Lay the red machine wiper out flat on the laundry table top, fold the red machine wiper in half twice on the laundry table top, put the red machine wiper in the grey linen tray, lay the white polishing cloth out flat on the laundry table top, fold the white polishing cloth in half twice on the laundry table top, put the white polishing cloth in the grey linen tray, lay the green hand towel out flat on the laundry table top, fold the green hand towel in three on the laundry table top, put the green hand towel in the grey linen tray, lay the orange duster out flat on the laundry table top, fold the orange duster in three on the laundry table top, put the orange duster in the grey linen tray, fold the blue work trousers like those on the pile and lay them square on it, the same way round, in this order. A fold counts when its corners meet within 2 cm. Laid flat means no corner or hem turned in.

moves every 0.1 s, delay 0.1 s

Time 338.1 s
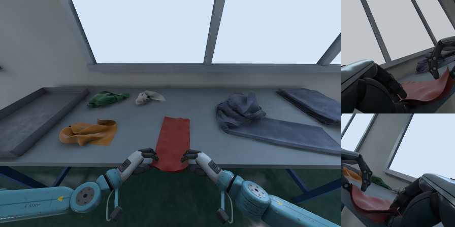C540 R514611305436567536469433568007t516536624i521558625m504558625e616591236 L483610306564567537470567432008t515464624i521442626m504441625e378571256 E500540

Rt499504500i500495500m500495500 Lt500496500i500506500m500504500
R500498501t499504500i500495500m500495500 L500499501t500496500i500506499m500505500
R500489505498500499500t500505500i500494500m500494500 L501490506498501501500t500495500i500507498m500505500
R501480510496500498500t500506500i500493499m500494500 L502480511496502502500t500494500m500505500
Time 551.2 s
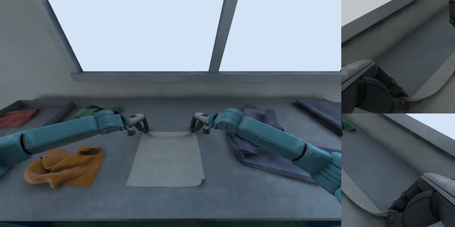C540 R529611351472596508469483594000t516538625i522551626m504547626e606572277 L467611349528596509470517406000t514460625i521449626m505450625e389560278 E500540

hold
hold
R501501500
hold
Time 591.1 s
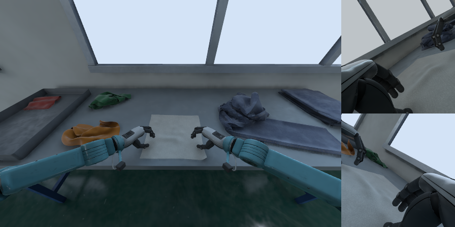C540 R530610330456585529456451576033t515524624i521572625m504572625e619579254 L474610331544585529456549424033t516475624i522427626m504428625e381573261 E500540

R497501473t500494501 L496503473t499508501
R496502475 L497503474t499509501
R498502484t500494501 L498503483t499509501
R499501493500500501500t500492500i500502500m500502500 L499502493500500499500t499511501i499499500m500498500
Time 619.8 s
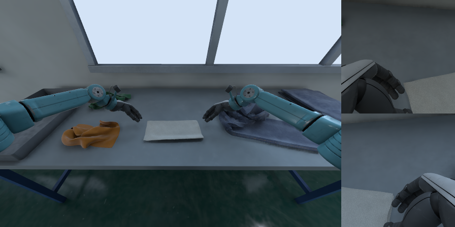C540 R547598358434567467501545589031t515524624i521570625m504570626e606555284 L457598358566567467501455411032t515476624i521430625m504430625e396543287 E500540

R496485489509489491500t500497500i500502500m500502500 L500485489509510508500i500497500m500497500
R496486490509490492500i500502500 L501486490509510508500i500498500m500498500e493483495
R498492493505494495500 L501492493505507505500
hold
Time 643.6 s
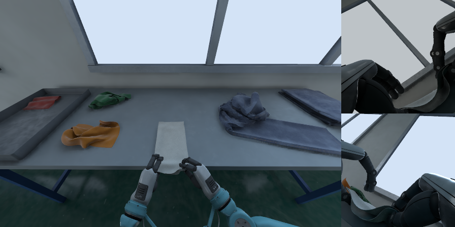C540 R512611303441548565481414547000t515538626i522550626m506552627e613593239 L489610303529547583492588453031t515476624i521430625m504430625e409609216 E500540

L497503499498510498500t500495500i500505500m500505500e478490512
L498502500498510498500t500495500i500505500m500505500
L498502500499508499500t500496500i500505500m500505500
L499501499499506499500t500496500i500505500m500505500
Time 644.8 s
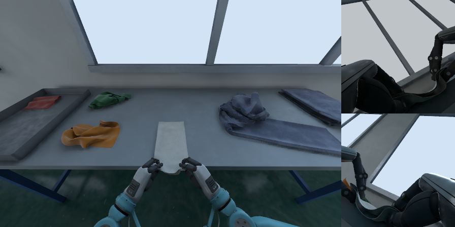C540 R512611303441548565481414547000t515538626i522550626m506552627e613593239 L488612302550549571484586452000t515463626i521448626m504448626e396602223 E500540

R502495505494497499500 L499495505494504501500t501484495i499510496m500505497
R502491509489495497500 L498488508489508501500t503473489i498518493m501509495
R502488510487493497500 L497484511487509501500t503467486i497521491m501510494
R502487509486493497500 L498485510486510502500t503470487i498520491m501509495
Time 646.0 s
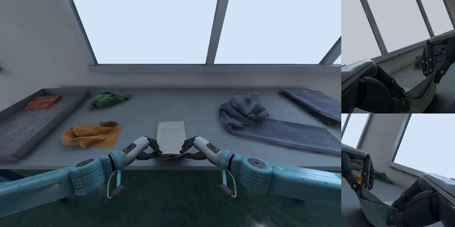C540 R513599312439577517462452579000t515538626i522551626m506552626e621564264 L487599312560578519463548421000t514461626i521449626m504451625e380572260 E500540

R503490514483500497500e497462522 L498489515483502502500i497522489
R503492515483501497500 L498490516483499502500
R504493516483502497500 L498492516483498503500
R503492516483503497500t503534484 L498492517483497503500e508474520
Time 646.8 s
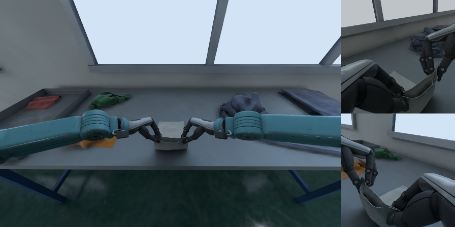C540 R514592321444581483462493592000t515539626i522551626m506552627e615540277 L487592322556581483462506408000t515460625i523449626m503451625e385554276 E500540

R503499520486507500500 L498498520486493500500
R503499520486507500500e489492510 L497498521486493500500
R504499520486508499500 L498498520486493500500
R505500520486508499500 L498499520487493500500
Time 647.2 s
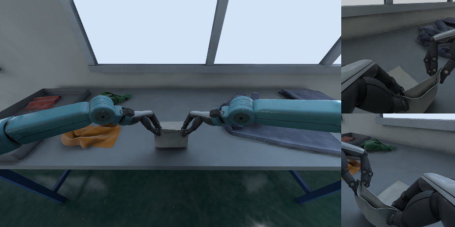C540 R514590329441576471470512595000t515539626i522551626m505552626e610535282 L487590329558576471470487405000t515460625i523449626m503451625e389551281 E500540

R505502520487508500500 L498501520488492499500
R504506520488509501500 L498505520488491499500e511498508
R503508520488509501500 L497507520488490499500
R503508520488509500500 L497507520488490499500
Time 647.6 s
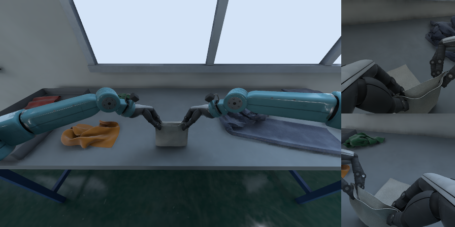C540 R514590337436568464482532593000t515539626i522551626m505552626e604536286 L487590338564568464481468407000t515460625i523449626m503451625e396550286 E500540

R503508520488510500500 L497508520488490499500
R503509520488510501500 L498509520488490499500
R504514520488510501500 L498513520488489499500
R504519522488511501500 L499518521488489499500
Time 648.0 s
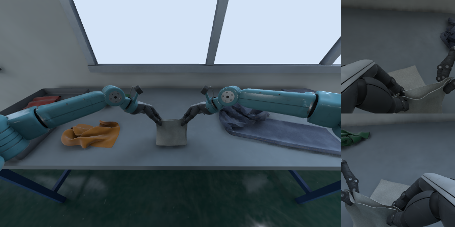C540 R514592345430560462493547588000t515539626i522551626m505552626e599539290 L487592346570561462493453412000t515460625i523449626m503451625e401552289 E500540

R504522523488512501500 L499522521488489499500
R503522522488511501500 L498522521488489499500
R503519517490509501500 L498519517490491499500
R503517513492506500500 L498517513492493499500
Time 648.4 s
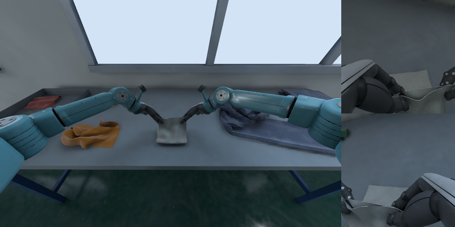C540 R515598353424553463503560580000t515539626i522551626m505552626e593544293 L487598353576554463503440420000t515460625i523449626m503451625e407555292 E500540

R503515510494504500500 L498515511494495500500
R503514509494504500500 L497515510494496500500
R503511506 L498511506
hold
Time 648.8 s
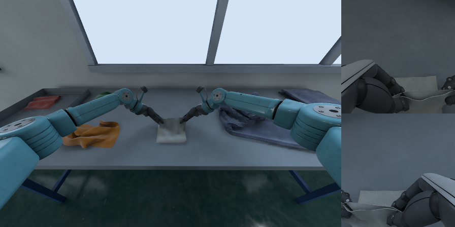C540 R515604358421548463508568573000t515539626i522551626m505552626e587549296 L487604358579549463508432427000t515460625i523449626m503451625e414558294 E500540

hold
hold
hold
hold
hold
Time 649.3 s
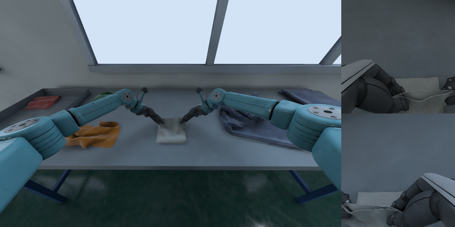C540 R515604359421549463508568573000t515539626i522551626m505552626e587549296 L487604358579549463508432427000t515460625i523449626m503451625e414558294 E500540

hold
R503505504497502500500 L497505505497498500500
R503508507495503501500 L497507508495497499500
R503510509493503502500 L497509509494496498500
R503509508493504502500 L497509509494496498500
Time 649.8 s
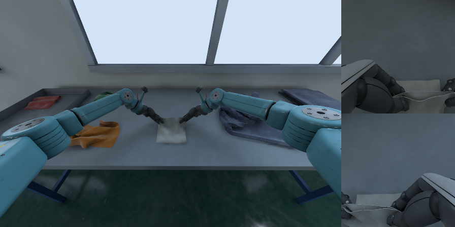C540 R515606361419545463508572569000t515539626i522551626m505552626e583551297 L487606361581545463509428431000t515460625i523449626m503451625e418559295 E500540

R503509506494504502500 L498508507494496498500
R504509504494503502500 L498508505493497498500
R504509503494503501500 L497508504493496498500
R503508504494504501500 L497508503494496498500
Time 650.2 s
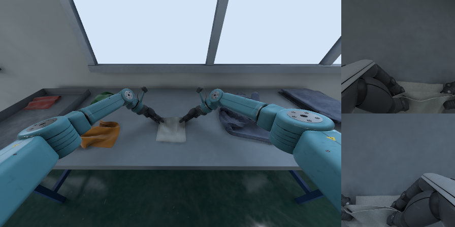C540 R515608363416539463508578562000t515539626i522551626m505552626e577554298 L487607363584539463509422438000t515460625i523449626m503451625e425560297 E500540

hold
R504504500498501500500 L498505500498499500500
R504504499
hold
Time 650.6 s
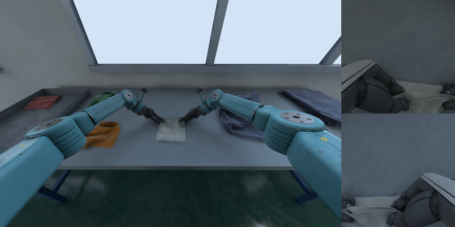C540 R515608364414537464508579560000t515539626i522551626m505552626e576555298 L487608364585537463509420440000t515460625i523449626m503451625e426560297 E500540

hold
R503502499t504533485 L497502498t504468485
R503501498499501499500t503526489i498484493m499491495 L497501497t503475489i497517492m502506496
R503500497t501509496i499498498m499500498 L497500497t501492496i498503497m501497499
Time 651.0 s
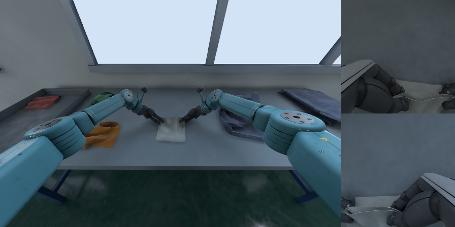C540 R515608364414537464509580560000t514539626i521551626m505552626e576555298 L487608363585537463509420440000t515460625i522449626m503451625e426560297 E500540

R503500497t501503498i501501499m499501499 L498500496t501498499i499500499m501497500
R503499497t501496499i503508500m500507500 L498499497t501505499i500492500m500492500
R503499497t500499499i502503499m500503500 L497500497t501503500i500498500m500495501
R506500499501501499500t500494499i501508499m500507500e509494498 L494500499502499500500t500508499i500493499m500491500
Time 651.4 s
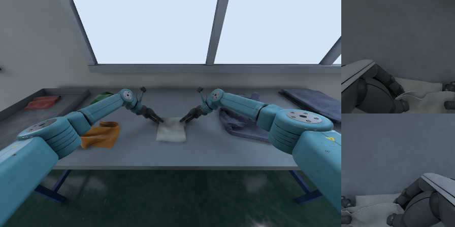C540 R515607362414537464510580560005t515537624i521557625m504557625e579554297 L486606362585537464509420440004t515463624i521443626m504444625e422560296 E500540

R510501500504501499500t500497500i500503500m500503500 L490500500504499500500t500503500i500498499m500497500
R513500501505501500500t500492500i500507500m500507500 L487500501505499500500t500507500i500493500m500494500e483498495
R514500500505501500500t500496501i500503501m500504501 L487500501505499500500t500503500i500497500m500497500
R514500501506501500500t500494500i500505500m500506500 L487499501506499500500t500506500i500494500m500494500
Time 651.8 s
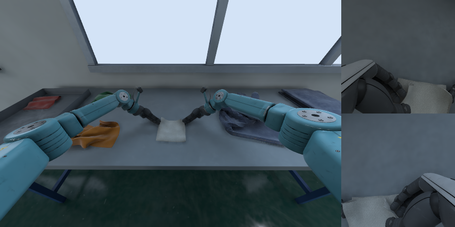C540 R520607363414540468511576564018t515531624i521563625m504563625e585552296 L482606363586540468510425435017t515469624i521437625m504437625e416559294 E500540

R513500501506501500500t500496500 L487500501506499500500i500496500
R512498500507498499500 L488498500507502501500
R511496499508495497500 L489495499508505503500
R511494500509493495500 L490494499509506505500
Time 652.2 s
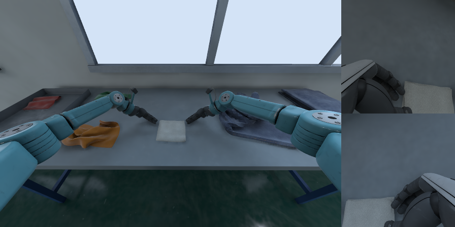C540 R525606363416545470510568572025t515527624i521566625m504567625e591551293 L477606363584545470510432427024t515473624i521433625m504433625e410559292 E500540

R510493499509493494500t500498500i500502500m500501500 L490493499509507505500t500502500i500498500m500498500
R505490496509492494500 L495490496509509506500
R501487494510490493500t500497500i500503500m500503500 L499487493510510508500t500503500i500497500m500498500
R499485492510489491500m500502500 L501486491511510509500
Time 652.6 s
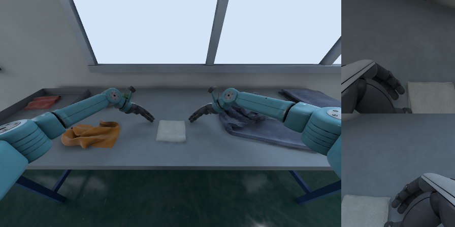C540 R528603362423555468508558581027t515525624i521568625m504568625e594549292 L474603361577555467507442419027t515474624i521432625m504432625e407557291 E500540

R498486492510489491500t500497500i500503500m500503500 L501485491510510508500t500503500i500498500m500497500
R498486492510490492500 L501486491510511508500
R498486492510489492500t500497500i500503500m500503500e505482497 L500486491510511509500t500503500i500498500m500497500
R498485491510489491500 L501485490510511509500i500498500
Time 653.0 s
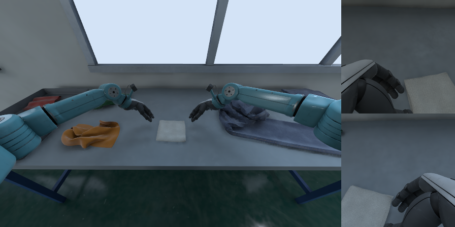C540 R528597358437570466500543590034t515522624i521571625m504571625e597540291 L474597357563570466500457410034t515477624i521429625m504428625e402551290 E500540

R498486492510490492500 L501486491510510508500
R499491495506494495500 L500492494506506505500
hold
hold
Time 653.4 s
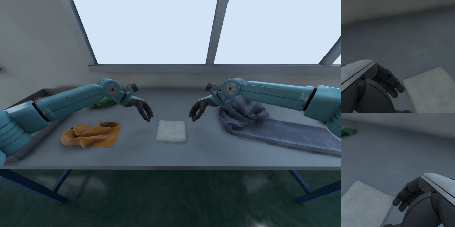C540 R528593356446578468494535594037t515521624i521573625m504573625e598536291 L473593355554578468494466406036t515479624i521428625m504427625e401549290 E500540

hold
hold
hold
R494501498502504495500t501498500i500502500m500502500 L489499496506503501500t501502500i500499500m500499500
R488502497505509491500t501497500i500503500m500503500 L478499491513506503500t501503500i500497500m500497500e474497483
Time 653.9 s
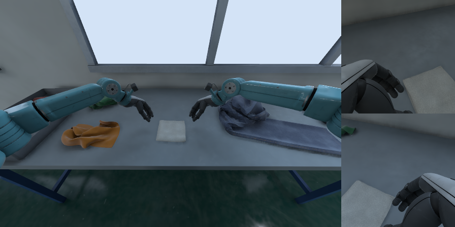C540 R528594356447578468495535594037t515521624i521573625m504573625e598536290 L473593355553578468494466406036t515479624i521428625m504427625e401548289 E500540

R485501495506511489500t500495500i500504500m500505500 L470499487516507503500e468497477
R486501495506512488500t500497500m500503500 L471499486515507503500t500503500i500497500m500497500
R487501497506512488500t500495500i500505500m500504500 L471500487514507504500
R485501498506511489500t500497500i500503500m500502500 L471499487515507504500t500503500i500498500m500498500
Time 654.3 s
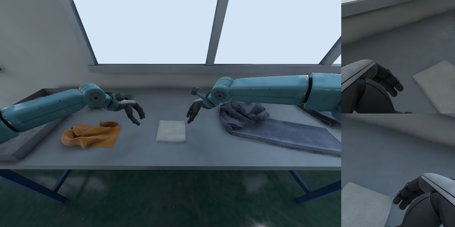C540 R522595355458589485518524595047t515516624i521578625m504578625e591525292 L459593349546587483484490402043t515482624i521424625m504424625e386548278 E500540

R485501497505511489500t500495500i500505500m500505500 L470499487515507503500
R485502497505512489500t500498500i500502500m500502500e466485508 L472499486514507503500i500498500m500499500
R484505498503512489500t500495500i500504500m500504500 L480501486513505501500m500499500
R483507499501513490500t500498500i500502500m500502500 L489503485512504499500t500501500m500499500
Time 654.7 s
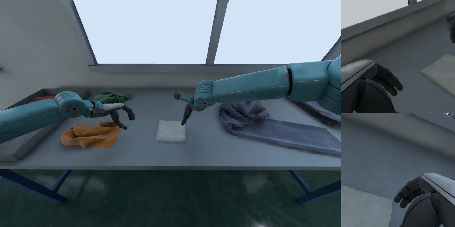C540 R516596354471596497536514592055t515512624i521582625m504582625e578519296 L448593344541591498475510404047t515484624i521422625m504422625e376549265 E500540

R484510500499513491500t500496500i500504500m500504500e465508509 L493504485511504498500
R484511500499513492500t500498500i500502500m500502500e468515508 L494504485511505498500t500501500i500499500m500499500
R484510499499513492500t500496500i500504500m500504500e468519507 L494505484511505498500
R484509498499512491500t500498500i500501500m500502500e466519505 L494504483511504498500t500501500i500499500m500499500
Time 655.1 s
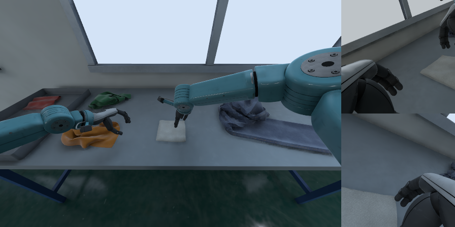C540 R509601354483599500555509583063t515508624i521586625m504586625e564524299 L446595338544589511469526409049t515485624i521421625m504421625e371549256 E500540

R484510499499512491500t500496500i500503500m500504500e463519503 L494505484511504498500
R484510500499513491500t500498500m500502500e462520501 L494505485511504497500t500502500i500499500m500499500
R484510499499513491500t500496500i500504500m500503500e461523499 L494504484511504497500
R485511498499511492500e464526496 L494504485510504498500
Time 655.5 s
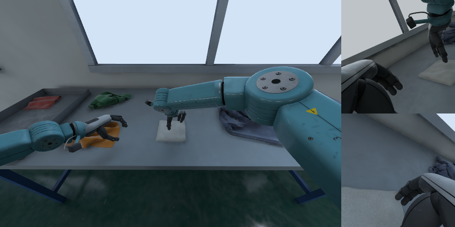C540 R504604354494600500568504573068t515505624i521589625m504589625e552530300 L443596332547585521466540415051t515486624i521420625m504420625e368549248 E500540

R490515498500507495500e477525496 L497502491507503499500
R496519498e491524498
R500517500e499518500
R500508501e501510500 L500500500
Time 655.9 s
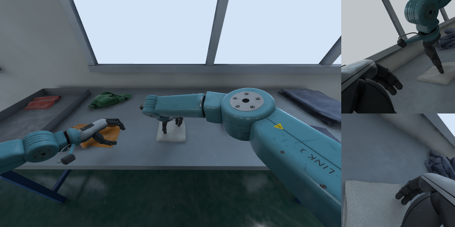C540 R501611353501600500574500567073t515503624i521591625m504590625e542543299 L442597330549583527464547420052t515487624i521420625m504420625e367549244 E500540

R500503501e501507500
R500503500500499500500e504507501
R501503498500492500500e513507503
R500502495500484500500e524508504
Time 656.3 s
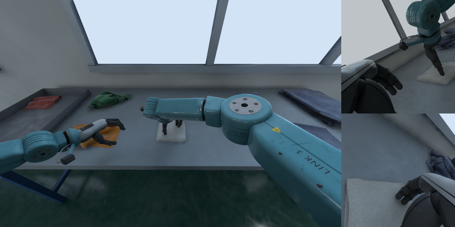C540 R501612353501600500571499570073t515503624i521591625m503590625e544545299 L442597329549583527464547420052t515487624i521420625m504420625e367548244 E500540

R500502494499480501500e527508503
R500502494499480501500m501501500e526503503
R499502494500480501500
R499502493500480500500m501501501
